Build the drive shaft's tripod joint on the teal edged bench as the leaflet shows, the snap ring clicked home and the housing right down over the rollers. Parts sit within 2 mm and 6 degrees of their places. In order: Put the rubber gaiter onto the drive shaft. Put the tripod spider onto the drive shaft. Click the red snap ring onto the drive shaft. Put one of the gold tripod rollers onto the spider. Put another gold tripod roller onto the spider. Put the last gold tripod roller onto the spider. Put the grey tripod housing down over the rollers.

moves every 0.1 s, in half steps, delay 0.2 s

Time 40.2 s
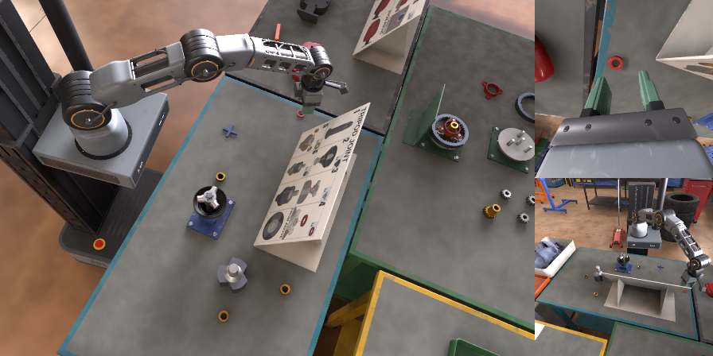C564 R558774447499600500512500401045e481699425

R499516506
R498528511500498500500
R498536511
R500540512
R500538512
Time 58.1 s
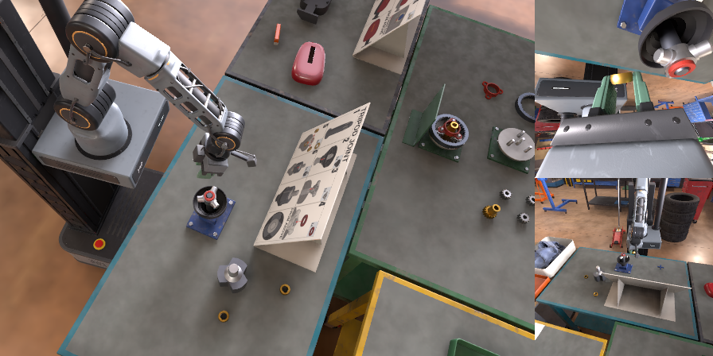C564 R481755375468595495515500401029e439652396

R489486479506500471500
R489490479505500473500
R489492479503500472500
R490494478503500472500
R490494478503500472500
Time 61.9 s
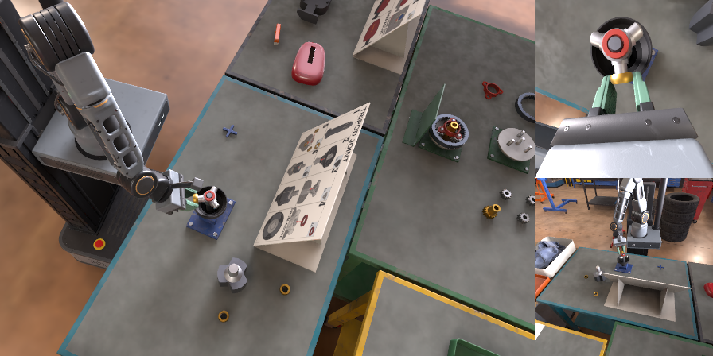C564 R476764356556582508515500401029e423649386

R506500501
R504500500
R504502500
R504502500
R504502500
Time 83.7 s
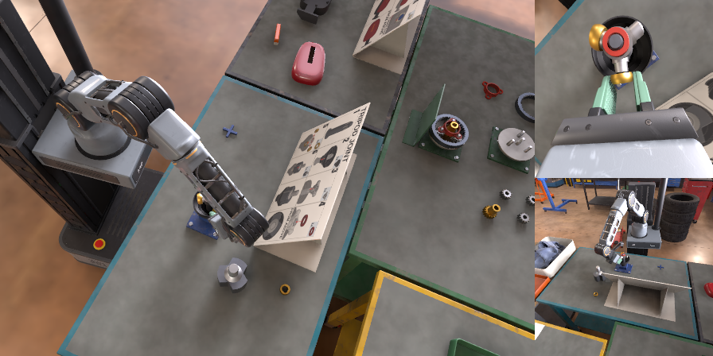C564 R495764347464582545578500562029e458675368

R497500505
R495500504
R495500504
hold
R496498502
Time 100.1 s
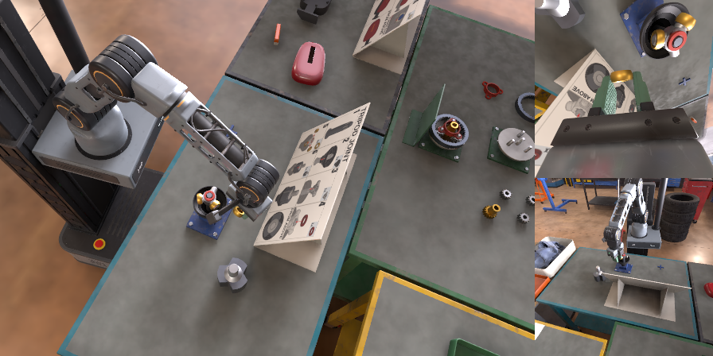C564 R510746347485599506428485567029e450662381

R472502539479486520500
R474502538478486517500
R480504537476486513500
R480504537476484513500
R480506537474484512500
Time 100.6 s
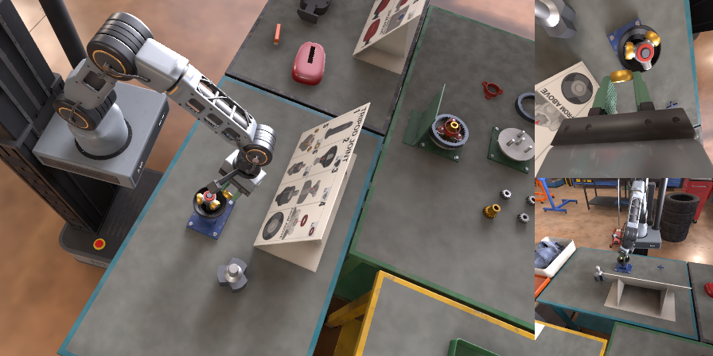C564 R502747358469593482421486560029e448658391

R483510536473484509500
R486512534475482506500
R488518530476480504500
R490524531476480501500
R492534528478482501500
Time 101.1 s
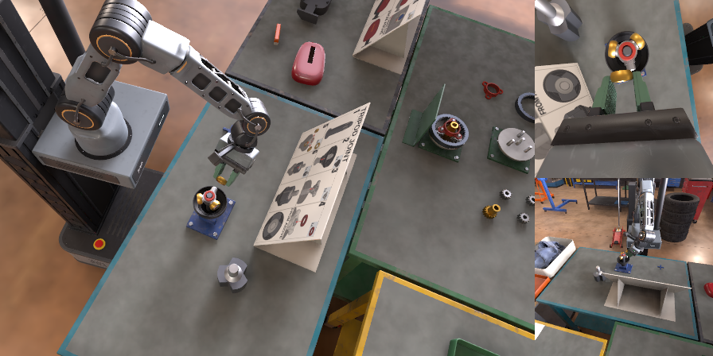C564 R497750368467582454413493549029e448656399

R492540521484486500500
R490544508489490498500
R489540498494494499500
R491530492
R495520490
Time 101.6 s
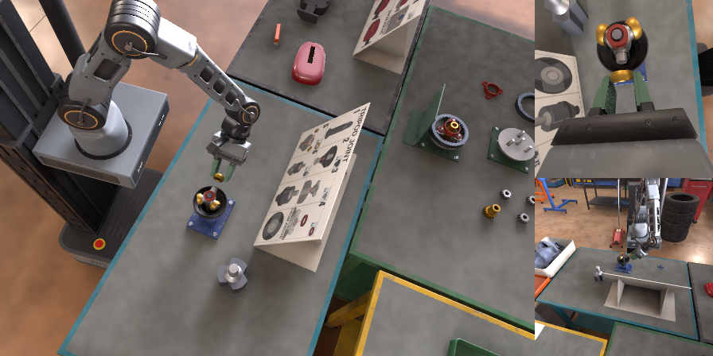C564 R494760373475573437407500537029e452658405

R498510492
R499502497
hold
hold
hold
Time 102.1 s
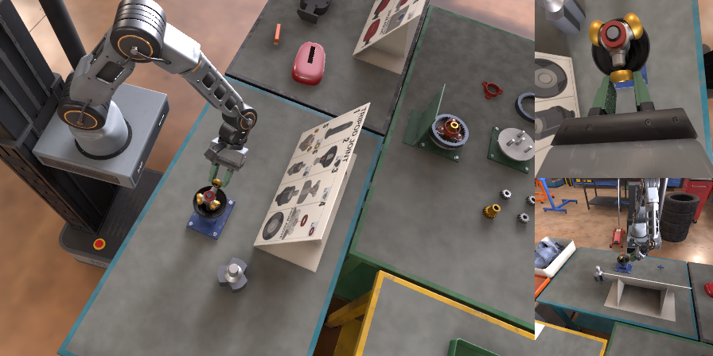C564 R493764371475573437407500537029e454660404

R501500498
R500502496
R500502496
R499500494
R499500494
R499498494
hold
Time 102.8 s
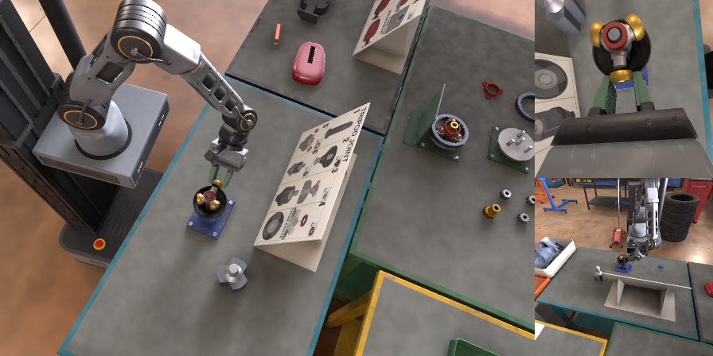C564 R493764370475573437407500537029e454660404

R498498496
R498500496
R498500496
R498500496
R499500497
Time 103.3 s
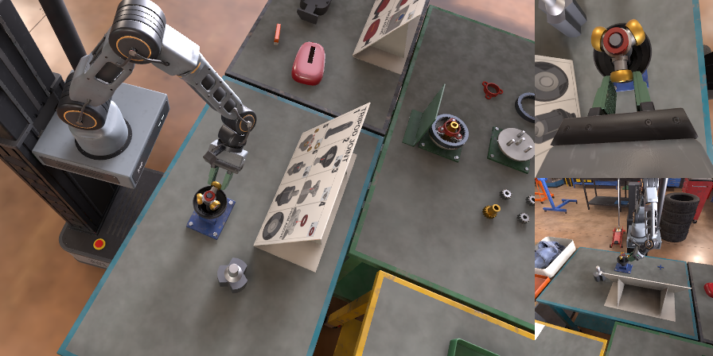C564 R493764369475573437407500537029e454660403

R500500496
R499502494
R497500493
R497500493
R498500496
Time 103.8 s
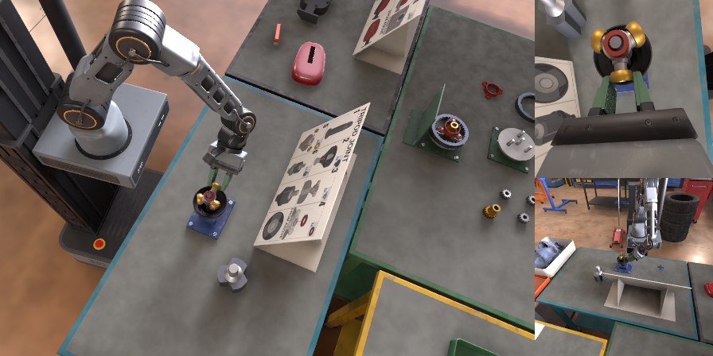C564 R493764368475573437407500537029e454660403

R498498496
R498498496
R498500496
R498500496
R499498497
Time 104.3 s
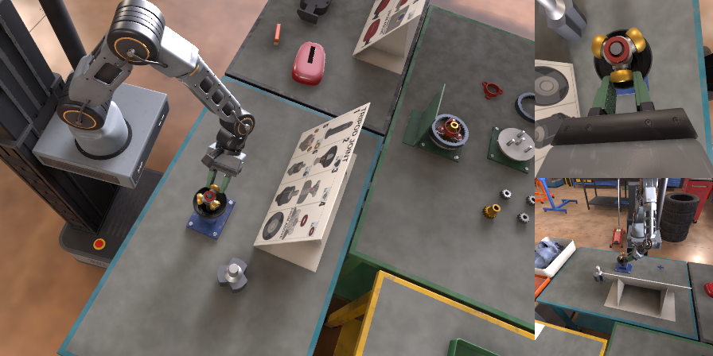C564 R492764367475573437407500537029e454659402

R499498497
R499500497
hold
hold
hold
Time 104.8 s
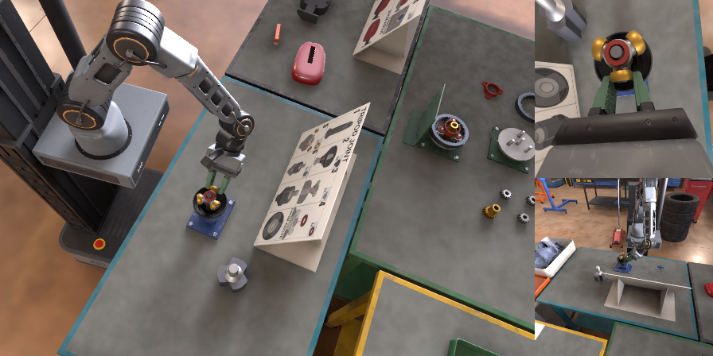C564 R492764366475573437407500537029e453659402

R500498500500498500514
R500498500500498500511
R500500500500500500500
R500500500
hold
hold
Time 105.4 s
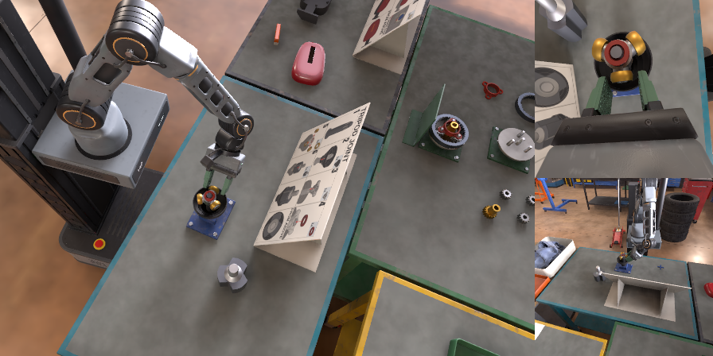C564 R492764366475573437407500537041e453659402

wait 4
R502494501
R502486504
R502476508
R504468509
R506460501505500503500
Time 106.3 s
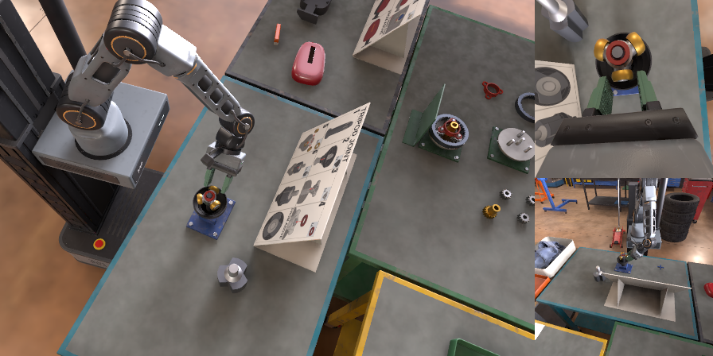C564 R492762367475573437407500537040e452659402

R507456493510498506500
R506462483517496510500
R508470475523492512500
R511480471526490511500
R513484471526490511500
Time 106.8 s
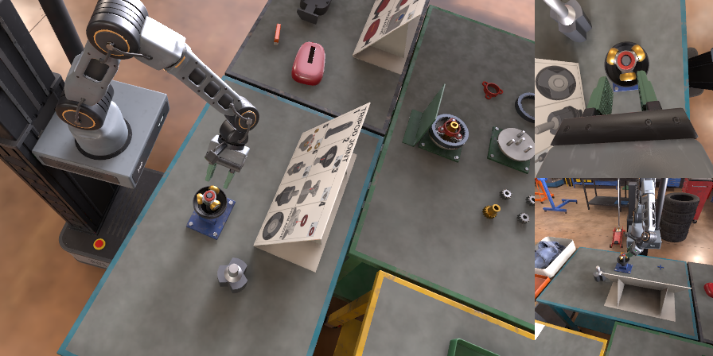C564 R493751365472578444406491534040e446655401

R514488469527488510500
R515492464529486506500
R513494463528486503500
R513494463525484501500
R512496461524482499500
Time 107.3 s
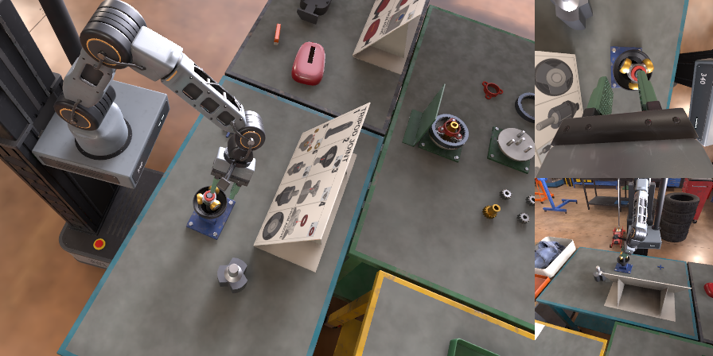C564 R497748356471588463405476518040e445655395

R514498457525480497500
R515498453524480496500
R516498451520480494500
R514500450520478491500
R513500445520476491500
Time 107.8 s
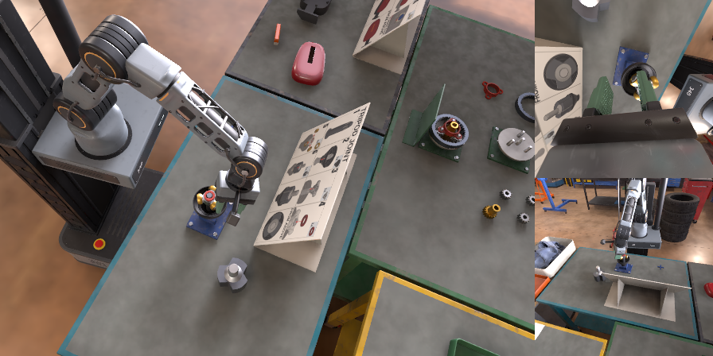C564 R501747345478596480403477495040e446657388

R513504440516476489500
R514508436515476488500
R509514433515476488500
R504518432512476488500
R503524438507478488500
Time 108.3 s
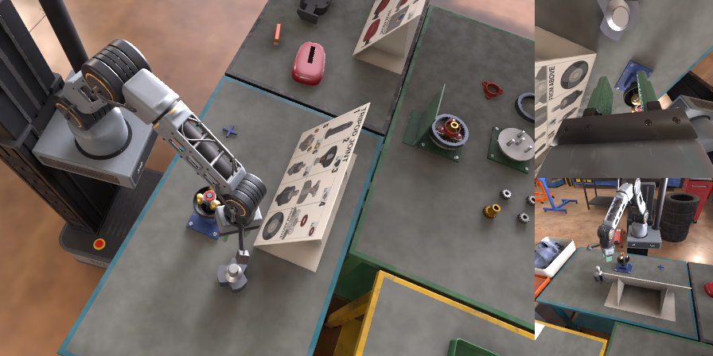C564 R505748328491599494405489470040e448661378

R503530450505482491500
R502532462503488495500
R502532473502492497500
R501526487501494498500
R501520494
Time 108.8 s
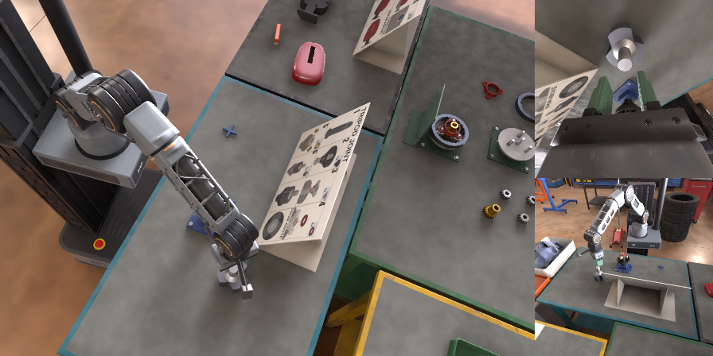C564 R505755314499600500411499454040e450669367

R499512497
hold
hold
hold
hold
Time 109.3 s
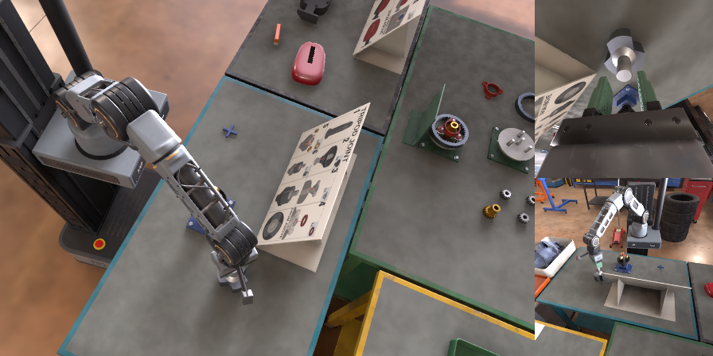C564 R505759312500600500412500452040e451672365

R500506500
R500514500
R501522498
R501528498
R499530497
R498530499
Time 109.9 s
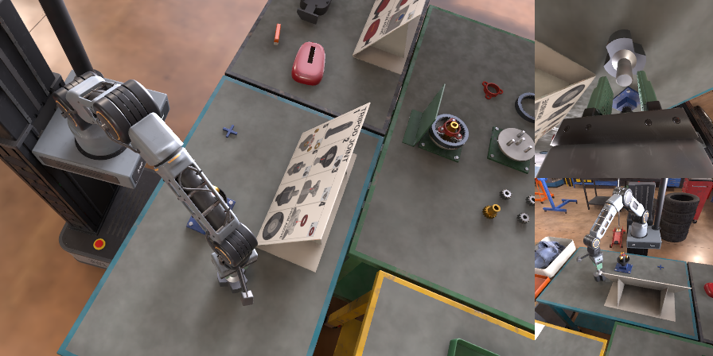C564 R506763312500600500412500452040e452673364

R499530502
R499526502
R500520500
R500516500
R500512500
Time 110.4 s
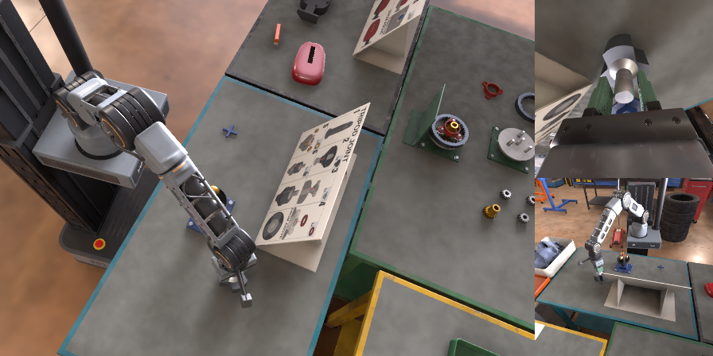C564 R505771312500600500412500452040e454676362

R500508500
hold
hold
hold
R500500500500500500460
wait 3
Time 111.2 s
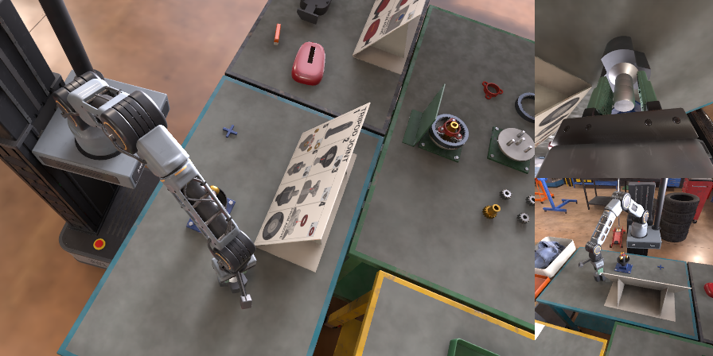C564 R505773312500600500412500452040e455677361

hold
hold
hold
hold
hold
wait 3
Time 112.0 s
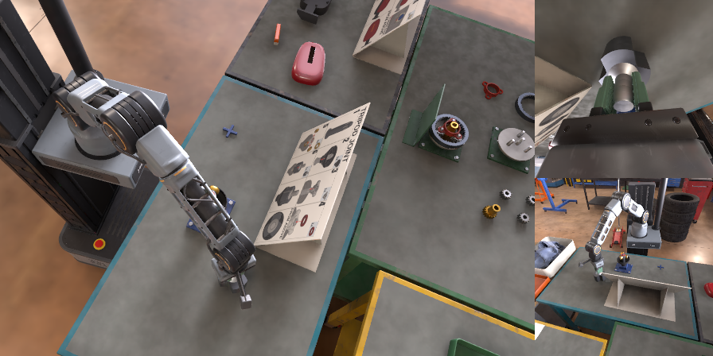C564 R505773312500600500412500452026e454677361

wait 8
R502494501
R502488501
R502480501
R501468498
R498458499
R497448501
R498442503500498500500
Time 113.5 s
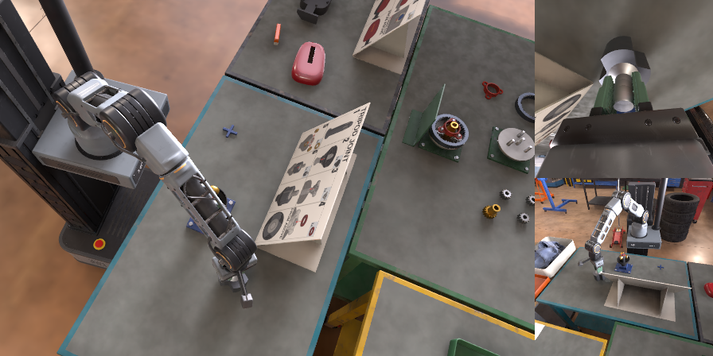C564 R506770312499600500412500452026e454676362

R500442504
R499442506
R496438510500498500500
R494434513
R492434516499498497500
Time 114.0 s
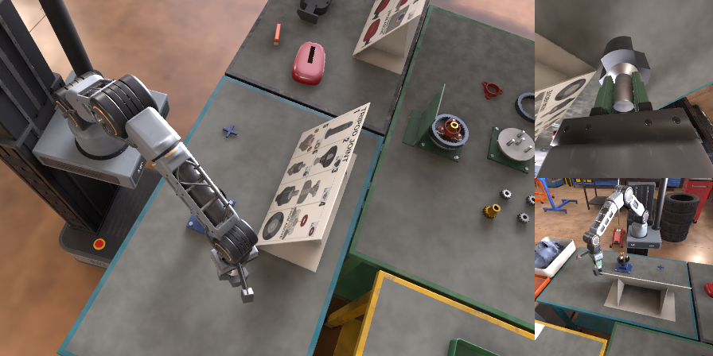C564 R505756313499600500413500451026e451671366

R492436521
R492438525500498500500
R488440530
R485446536500498500500
R482452541500496500500
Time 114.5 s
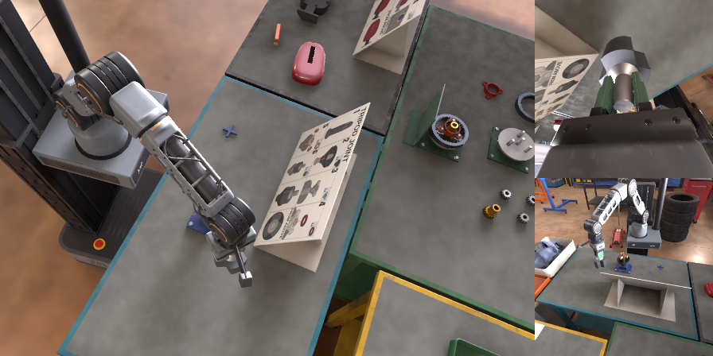C564 R503740319500600501414500450026e445663372

R479460546
R480468551500498500500
R480474556500498500500
R480478556500498500500
R480484556500498500500
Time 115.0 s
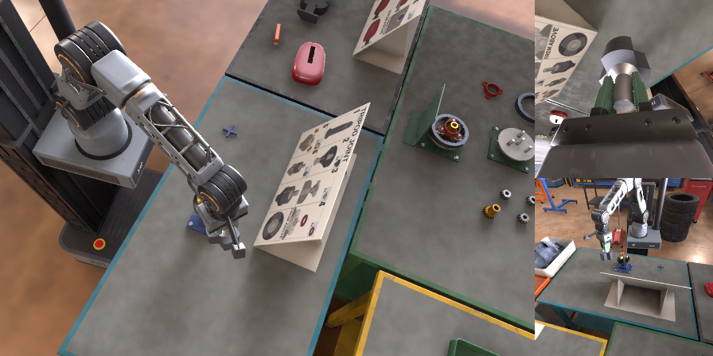C564 R498730331500600500415500447026e437655382

R480490556500498500500
R478494555500498500500
R477498549500498500500
R479502546500498500500
R482504541500498500500
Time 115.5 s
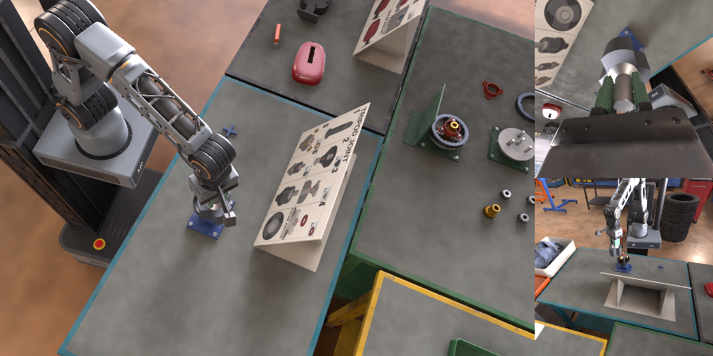C564 R492729347500600500416500446026e429649391

R486504534500498500500
R489504526
R492504521500498500500
R495504516
R495500511
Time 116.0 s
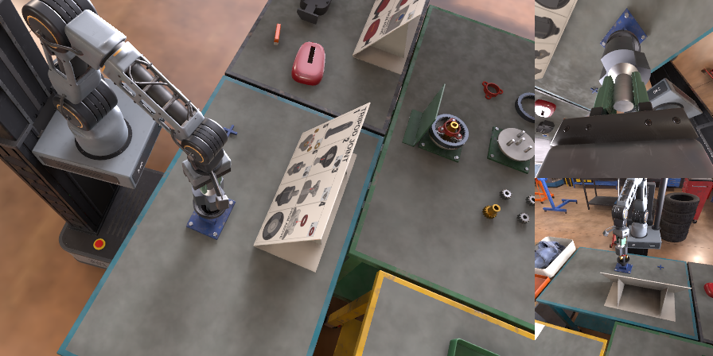C564 R488732356500600500417500444026e423647397

R497496505
R499494502
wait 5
R499494502
R499498502
R499502502
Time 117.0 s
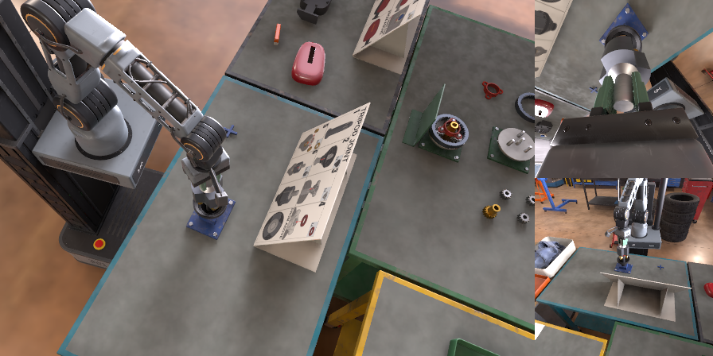C564 R488734358500600500417500444026e422647397

R499504502
R499504502
R499504502
R500504500
R500502500
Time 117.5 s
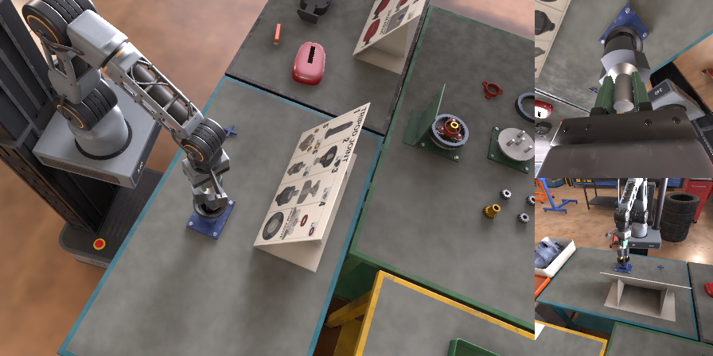C564 R487736359500600500417500444026e423647397

R498502499
R498502499
R500500500
R500498500
R499500502
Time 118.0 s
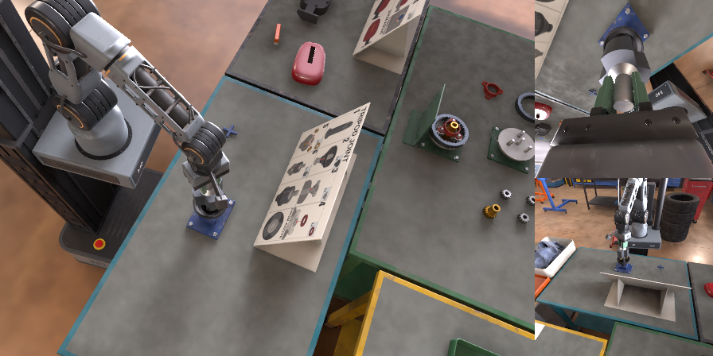C564 R487739358500600500417500444026e424648396

R499500502
R499500502
R499498502
R497498501
R498498499
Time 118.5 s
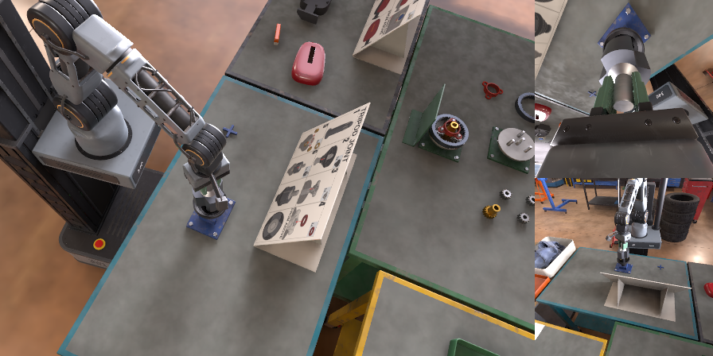C564 R488741359500600500417500444026e425648396

R500500500
R500500500
R497502501
R497502501
R500504500
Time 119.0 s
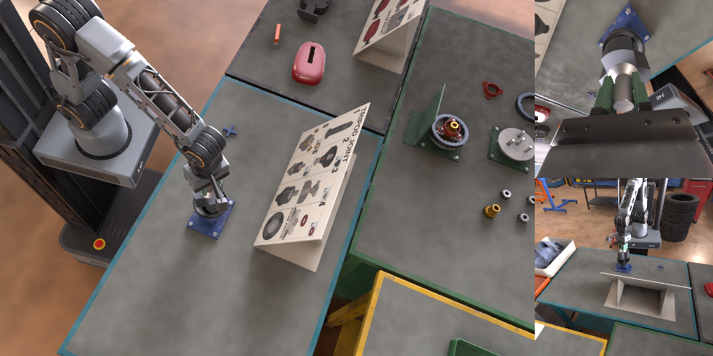C564 R488743359500600500417500444026e426648395

R500504500
R499504502
R499502502
R499502502
R500500500
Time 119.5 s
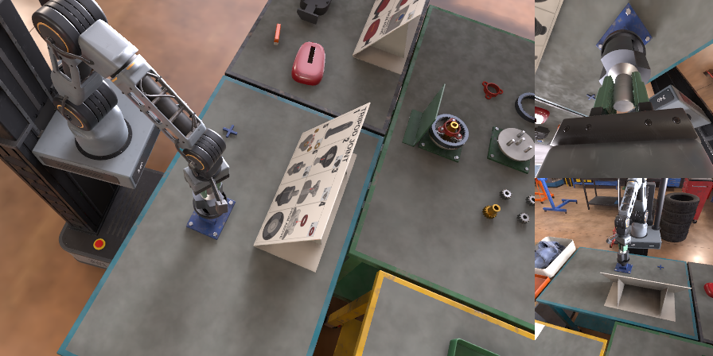C564 R487746359500600500417500444026e427648394

R500500500
R500500500
R499500502
R498498499
R498498499
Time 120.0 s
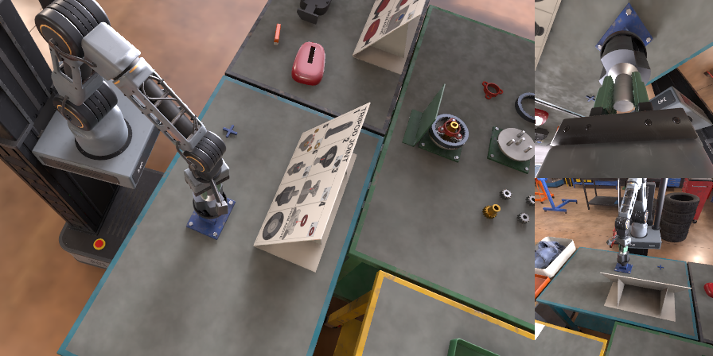C564 R487748359500600500417500444026e429649394

R500498500
R500498500
R500496500
R500496500
R499496502
